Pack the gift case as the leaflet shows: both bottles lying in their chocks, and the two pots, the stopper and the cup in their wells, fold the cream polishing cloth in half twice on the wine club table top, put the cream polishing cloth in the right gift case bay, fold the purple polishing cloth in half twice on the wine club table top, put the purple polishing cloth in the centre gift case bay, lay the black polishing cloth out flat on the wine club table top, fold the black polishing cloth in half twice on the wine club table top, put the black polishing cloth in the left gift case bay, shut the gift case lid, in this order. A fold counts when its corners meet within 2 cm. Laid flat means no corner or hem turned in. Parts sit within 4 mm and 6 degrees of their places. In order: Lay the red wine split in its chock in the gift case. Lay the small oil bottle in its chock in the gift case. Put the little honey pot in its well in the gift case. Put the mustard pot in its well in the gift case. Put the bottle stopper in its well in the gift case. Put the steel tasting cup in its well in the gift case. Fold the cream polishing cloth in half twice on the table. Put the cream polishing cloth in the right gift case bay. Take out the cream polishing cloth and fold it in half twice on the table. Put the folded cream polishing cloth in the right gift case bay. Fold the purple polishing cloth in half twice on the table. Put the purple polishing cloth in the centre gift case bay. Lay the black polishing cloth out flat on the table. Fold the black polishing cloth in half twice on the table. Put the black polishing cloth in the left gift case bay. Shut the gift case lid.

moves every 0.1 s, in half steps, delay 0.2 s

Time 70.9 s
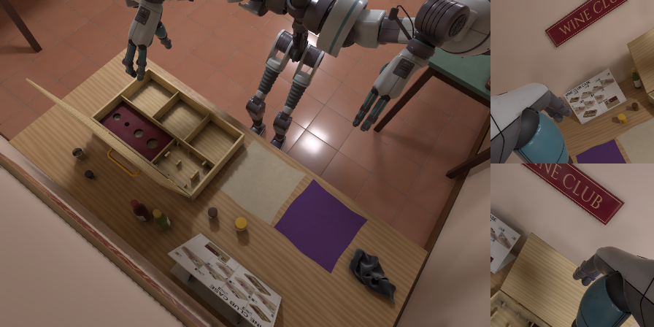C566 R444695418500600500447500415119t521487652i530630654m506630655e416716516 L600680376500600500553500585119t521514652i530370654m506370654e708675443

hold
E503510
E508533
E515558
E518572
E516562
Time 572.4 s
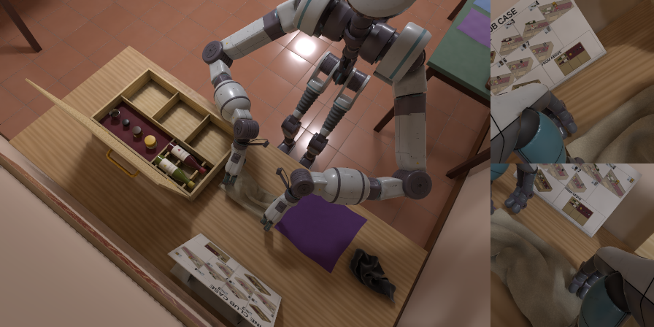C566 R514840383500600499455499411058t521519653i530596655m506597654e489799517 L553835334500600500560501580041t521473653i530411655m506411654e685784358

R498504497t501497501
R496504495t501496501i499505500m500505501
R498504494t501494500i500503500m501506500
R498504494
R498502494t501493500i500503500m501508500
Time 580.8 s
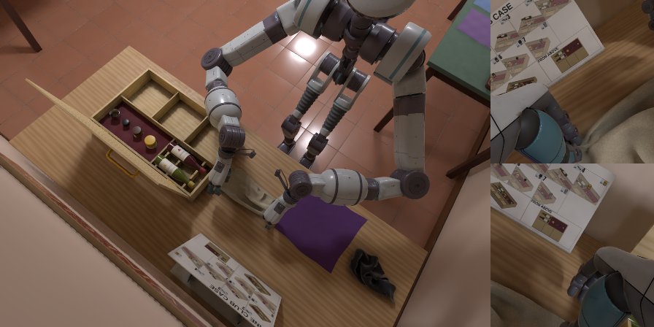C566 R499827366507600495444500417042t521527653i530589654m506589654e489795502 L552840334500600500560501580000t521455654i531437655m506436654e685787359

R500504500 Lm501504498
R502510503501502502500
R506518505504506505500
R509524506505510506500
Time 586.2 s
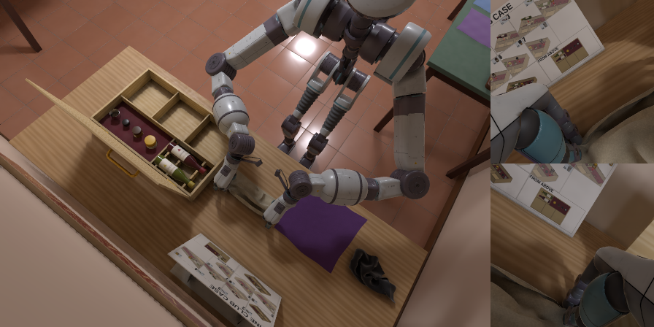C566 R503839368499600499435499424000t521545655i530563655m505562655e493802501 L552840334500600500560501580000t521454654i531436655m506436654e685787359

R498488504502500499500 L500488500501500502500
R498476504500500497500 L502476499
R501468504499498496500 L503470500502500503500
R505464506 L504466502
R503466508500498497500 L505466504502500503500
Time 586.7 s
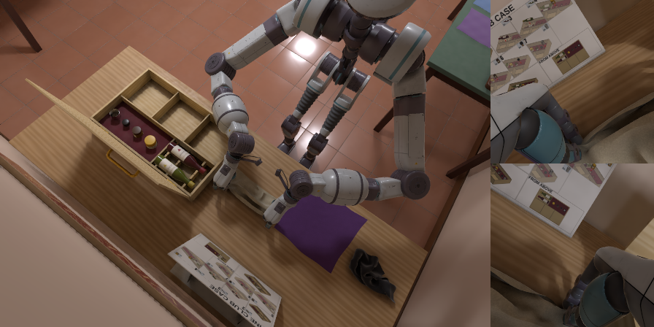C566 R502837369500600499435500424000t521545655i530563655m505562655e493801501 L552837334499600500560501580000t521454653i531436655m506436654e685786359

R504470509500498497500 L505466504
R505472511499498496500 L506468505504500502500
R508470514498498497500 L509468508e512482493
R509468516 L510468510502500503500
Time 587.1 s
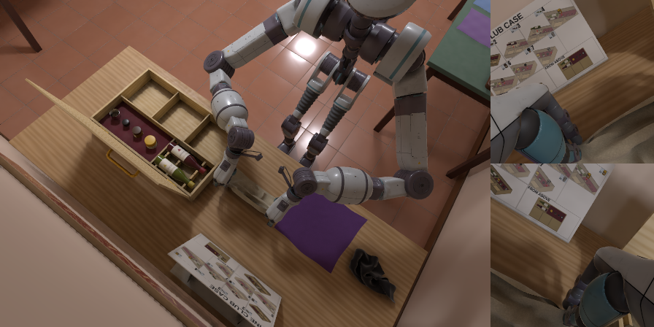C566 R503830370502600499437501423000t521545655i530563655m505562655e491799502 L553830335497600501560501580000t521454653i531437655m506436654e687784358

R511468515499498498500e489486508 L511468515502500503500
R511470515 L511470515
R509468513499498498500 L510470510504500502500
R511470512499498496500 L508470511
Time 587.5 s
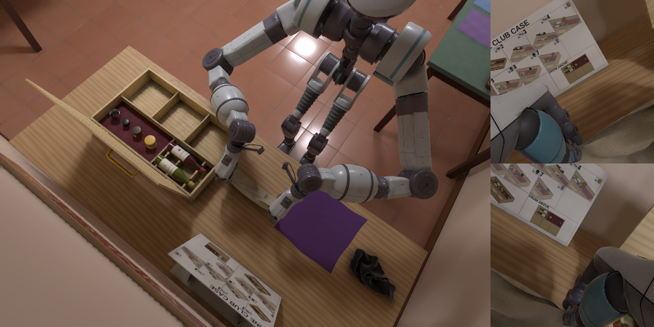C566 R505824373504600497438500422000t521545655i530563655m505562655e489797504 L555824337495600503560501580000t521454653i531437655m506436654e690781357

R511470512 L508470511502500503500
R511470515499498498500 L508470514
R511472515499498498500 L511472515502500503500
R512474516499498498500 L513472515
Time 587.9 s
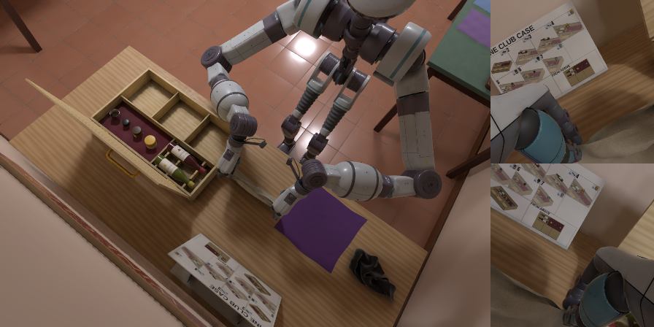C566 R507817376506600497438501421000t521545655i530563655m505562655e488796505 L557817339493600505560501580000t521454653i531437655m506436654e692779357

R515474517 L515476517503500500500
R514476519500500497500 L514476519503500500500
R515478521499500496500 L515478521e518486497
R517478523 L519478519501500502500
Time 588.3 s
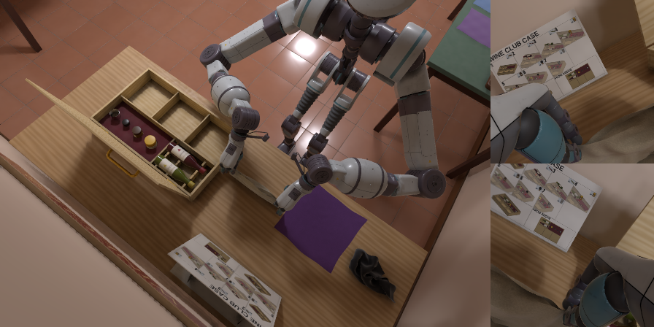C566 R510812379506600495439500420000t521545655i530563655m505562655e487794507 L559811343491599506560501580000t521454653i531437655m506436654e695777357

R517478523499500498500 L517480520
R514478522499500498500e491490512 L517480520502500503500
R515478524 L515480521
R515478524500500497500 L516480518503500500500
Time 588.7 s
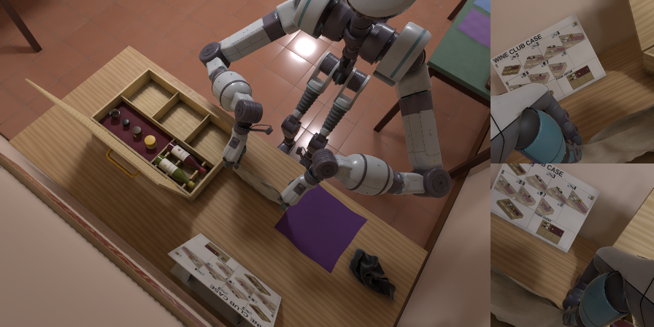C566 R513807383508599494439501420000t521545655i530563655m505562655e486794509 L563807347490599506560501580000t521454653i531437655m506436654e698775356

R513484518 L512484516
R507490510 L507490510
R504496505 L502496506
hold
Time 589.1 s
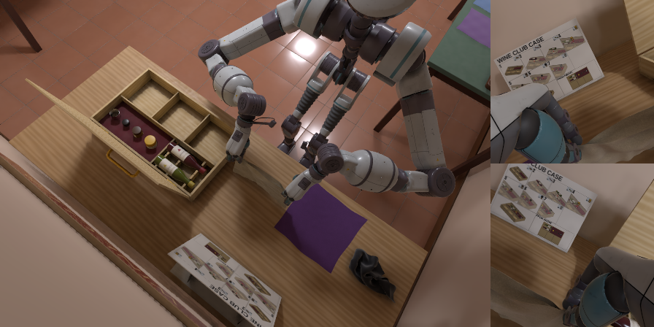C566 R516803388510599494439501421000t521545655i530563655m505562655e485792511 L566803351489599508560500580000t521454653i531437655m506436654e701774357

R500500500500500500500 L500500500
hold
R500500500
hold
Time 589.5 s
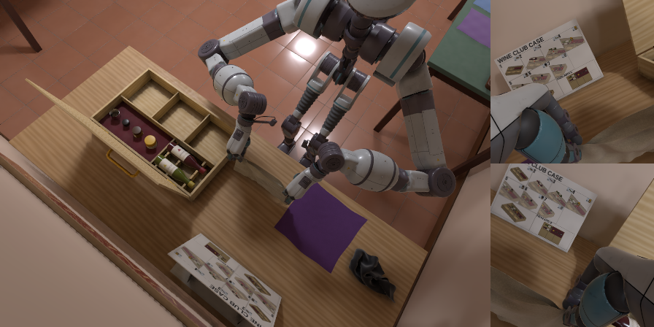C566 R517802389510599494439501420000t521545655i530563655m505562655e485792511 L566802351489599508560500580000t521454653i531437655m506436654e701774357

hold
hold
hold
hold
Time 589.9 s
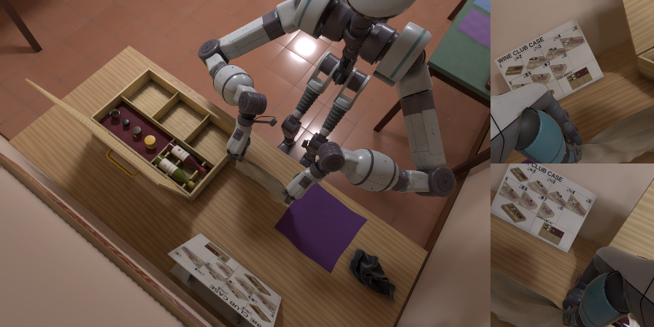C566 R517802389510599494439501420000t521545655i530563655m505562655e485792511 L566802351489599508560500580000t521454653i531437655m506436654e701773357

hold
hold
hold
hold
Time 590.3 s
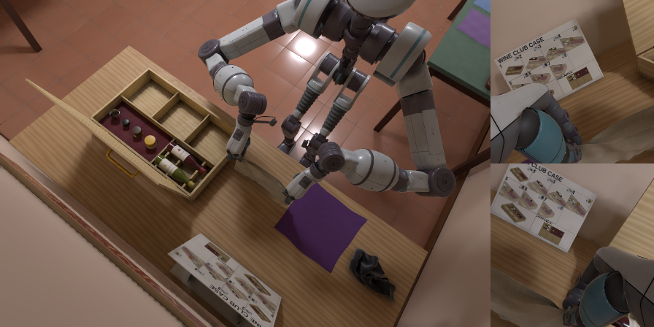C566 R517802389510599494439501420000t521545655i530563655m505562655e485792511 L566802351489599508560500580000t521454653i531437655m506436654e701773357

hold
hold
hold
hold
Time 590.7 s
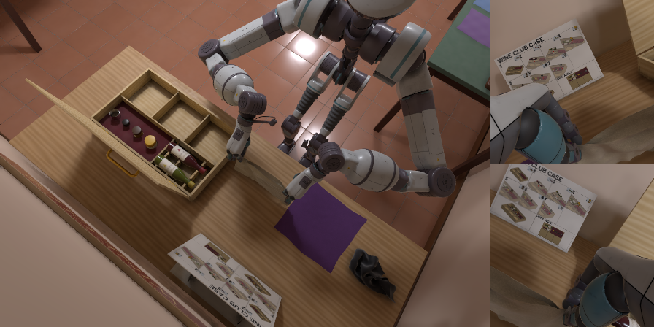C566 R517802389510599494439501420000t521545655i530563655m505562655e485792511 L566802351489599508560500580000t521454653i531437655m506436654e701773357

R494498495497500502500 L494498495498500504500
R489496488495500504500 L486498488496500505500
R483494480494500505500 L481496481494500505500
R479494475492500506500 L480496480492500506500
R483500480492500509500 L484498485492500506500
R490508490492500509500 L488506491493498508500
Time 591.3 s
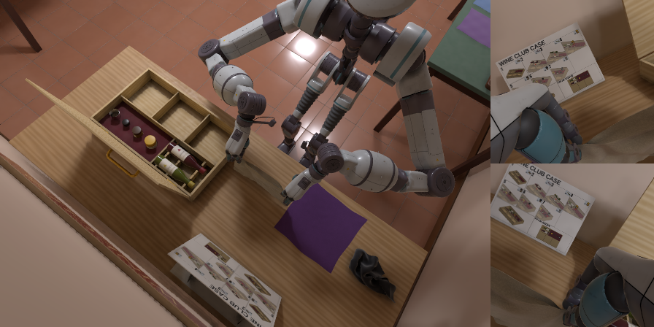C566 R515801386508599491439497420000t521545655i530563655m505562655e485792511 L564802349487599506560504580000t521454653i531437655m506436654e700774357

R500516503490502507500 L498514501492498509500
R505522511490502507500 L505524511490498507500
R513528518490502507500 L513528518490498507500e524510512
R517528520490500507500 L514530522492498506500
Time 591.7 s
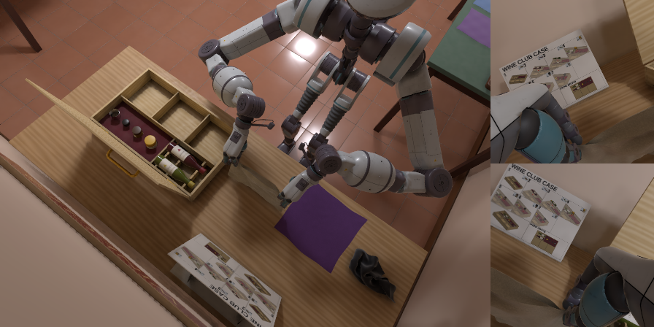C566 R512802383502599485439490421000t521545655i530563655m505562655e485793513 L561803347482598500559511580000t521454653i531437655m506436654e700776357

R518530521492500506500 L515530521492500506500
R518528521494502505500e506512535 L519528523492500506500
R519526523494502505500 L521526522494498505500
R521524525494502505500 L519524526494498505500
